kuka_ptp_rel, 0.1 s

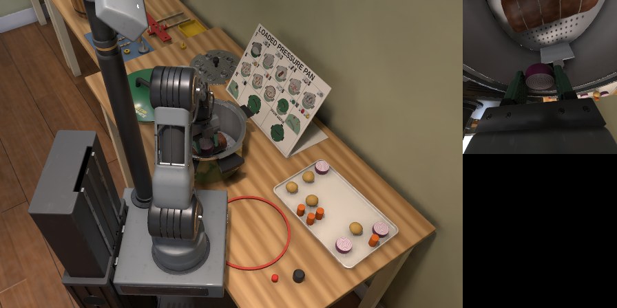R joints -86 22 119 -8 48 152, 102 361 160, 9 -16 -98, 86 51 0, 48. Torso joints 543. Base. Camera 219 -582 1254, -2 64 -77, 100 3 0

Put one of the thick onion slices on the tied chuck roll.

PTP_REL {A1 -0.18, A2 1.69, A3 -0.02, A4 -0.20, A5 -1.62, A6 0.48}
GRIP(42.8)
